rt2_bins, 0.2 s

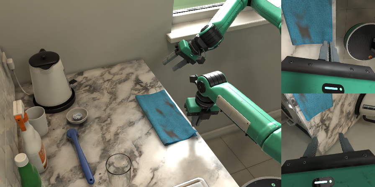R 482 -533 1052, 63 -34 -70, 75 0 67, 56. L 514 -252 977, 4 -18 -98, -97 22 -8, 5. Camera 964 335 1697, -28 -72 -63, -93 37 0

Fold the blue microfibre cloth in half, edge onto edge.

0 128 128 128 128 128 128 125 129 127 118 137 133 136 237
